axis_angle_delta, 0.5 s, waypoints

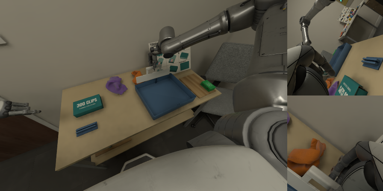R 665 -306 180, -13 -1 -99, 99 9 -13, 11, tips 16 37 134, 24 64 135, 6 64 135, -11 63 131. L 552 418 152, 22 -52 -83, 38 82 -42, 50, tips 11 -6 134, 16 -96 135, 7 -47 80, -11 -44 71. Base. Camera 127 -27 588, 59 -23 -78, -36 -93 0

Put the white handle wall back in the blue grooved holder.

right position: -6.9 17.4 1.5; rotation: 0.08 -0.98 -0.21 2.7; gripper: 0.0; thumb: 0.0 1.6 -0.5; index: -0.1 -0.9 -0.3; middle: 0.0 -0.4 -0.2; ring: 0.0 -0.3 -0.1
left position: 0.0 0.1 0.0; gripper: 5.0; thumb: 0.1 0.0 0.0; index: -0.1 0.0 0.0; middle: 0.0 0.0 0.1; ring: 0.0 0.0 0.1
base: 0.0 0.0 0.0
